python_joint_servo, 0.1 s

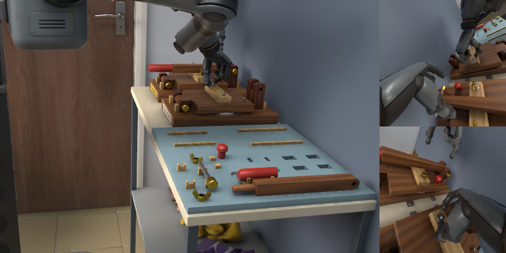R joints 77 40 -95 104 38 -51 77, 569 49 889, 0 0 -100, 90 44 0, 17, tips 18 23 108, 26 69 109, 6 44 74, -13 40 65. L joints 56 66 -52 82 120 -56 -54, 652 234 978, 8 -19 -98, -38 90 -21, 56, tips 17 3 124, 28 -95 125, 6 -44 75, -13 -41 66. Torso joints 672. Base. Camera -91 -1167 1246, 41 85 -34, 91 -41 6
right.servo_j([1.338, 0.707, -1.660, 1.815, 0.669, -0.883, 1.343])
right.gripper.move(0.017)
right.move_thumb(0.018, 0.023, 0.108)
right.move_index(0.026, 0.069, 0.109)
right.move_middle(0.006, 0.044, 0.074)
right.move_ring(-0.013, 0.040, 0.065)
left.servo_j([0.976, 1.155, -0.902, 1.425, 2.099, -0.981, -0.941])
left.gripper.move(0.056)
left.move_thumb(0.017, 0.003, 0.124)
left.move_index(0.028, -0.095, 0.125)
left.move_middle(0.006, -0.044, 0.075)
left.move_ring(-0.013, -0.041, 0.066)
torso.move(0.672)
base.move(0.000, 0.000, 0.000)

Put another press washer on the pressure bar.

right.servo_j([1.369, 0.756, -1.635, 1.876, 0.715, -0.906, 1.319])
right.gripper.move(0.018)
right.move_thumb(0.018, 0.022, 0.108)
right.move_index(0.026, 0.070, 0.109)
right.move_ring(-0.013, 0.040, 0.067)
left.servo_j([0.976, 1.156, -0.902, 1.427, 2.099, -0.980, -0.939])
left.move_thumb(0.017, 0.002, 0.124)
left.move_index(0.028, -0.096, 0.125)
